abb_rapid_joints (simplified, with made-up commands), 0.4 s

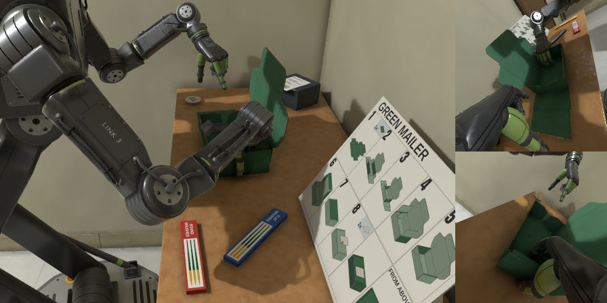R joints 35 28 -46 93 71 -70 -46, 441 -63 816, 1 4 -100, 10 99 4, 46, tips 15 15 124, 20 77 125, 4 77 124, -12 77 122, -27 79 109. L joints 17 30 7 104 69 -95 -46, 444 265 912, 6 -11 -99, -48 87 -12, 71, tips 15 12 123, 15 -104 124, 6 -43 75, -10 -40 66, -22 -38 60. Torso joints 442. Base. Camera 188 -946 1422, 21 83 -52, 97 -24 2
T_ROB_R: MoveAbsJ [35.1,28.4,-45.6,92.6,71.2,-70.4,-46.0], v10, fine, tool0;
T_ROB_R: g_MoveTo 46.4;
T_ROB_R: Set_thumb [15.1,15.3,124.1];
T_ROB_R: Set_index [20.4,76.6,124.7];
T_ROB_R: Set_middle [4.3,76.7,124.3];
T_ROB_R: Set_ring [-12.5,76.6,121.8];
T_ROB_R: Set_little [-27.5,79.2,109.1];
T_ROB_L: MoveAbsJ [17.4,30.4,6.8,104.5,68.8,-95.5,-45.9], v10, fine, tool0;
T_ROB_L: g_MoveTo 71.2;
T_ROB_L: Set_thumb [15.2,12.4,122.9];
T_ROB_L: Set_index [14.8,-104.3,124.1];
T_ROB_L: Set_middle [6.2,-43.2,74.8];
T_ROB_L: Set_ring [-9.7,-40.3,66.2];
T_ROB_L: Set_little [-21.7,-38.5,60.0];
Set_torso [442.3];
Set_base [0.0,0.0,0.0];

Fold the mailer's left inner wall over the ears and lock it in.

T_ROB_R: MoveAbsJ [34.8,28.2,-45.9,92.0,70.9,-70.2,-46.6], v10, fine, tool0;
T_ROB_R: g_MoveTo 39.9;
T_ROB_R: Set_thumb [15.0,18.8,124.1];
T_ROB_R: Set_index [21.4,73.2,124.9];
T_ROB_R: Set_middle [4.3,76.2,125.4];
T_ROB_R: Set_ring [-12.5,71.7,121.7];
T_ROB_R: Set_little [-27.5,73.7,109.1];
T_ROB_L: MoveAbsJ [17.5,30.4,6.7,104.4,68.8,-95.5,-45.9], v10, fine, tool0;
T_ROB_L: g_MoveTo 71.3;
T_ROB_L: Set_thumb [15.4,11.7,123.2];
T_ROB_L: Set_index [14.8,-106.1,123.8];
T_ROB_L: Set_middle [6.2,-43.2,74.7];
T_ROB_L: Set_ring [-9.9,-39.7,66.6];
T_ROB_L: Set_little [-21.5,-38.5,60.0];
